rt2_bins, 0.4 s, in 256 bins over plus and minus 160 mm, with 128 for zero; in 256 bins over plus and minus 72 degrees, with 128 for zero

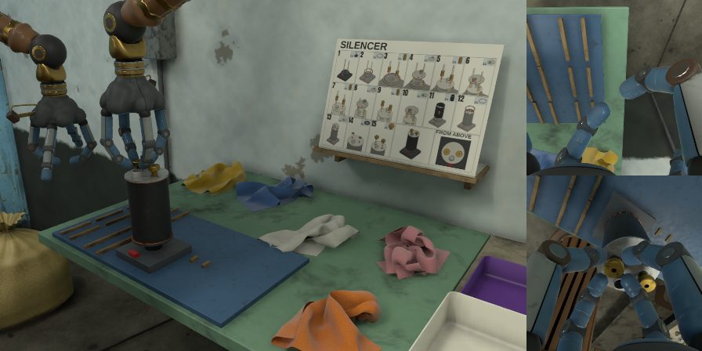R 523 28 240, 0 0 -100, -26 -97 0, 32, tips 0 -26 179, 26 0 179, 0 26 179, -25 0 178. L 513 325 170, 0 0 -100, -70 71 0, 24, tips 0 22 163, 146 0 157, 0 -22 163, -146 0 158. Base. Camera -64 -776 540, 74 58 -33, 61 -79 0

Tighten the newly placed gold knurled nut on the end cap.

0 128 128 127 128 128 128 214 128 128 128 128 128 128 128 128 128 128 128 128 128 128 128 128 128 128 224 128 128 128 128 128 128 128 128 128 128 128 128 128 128 128
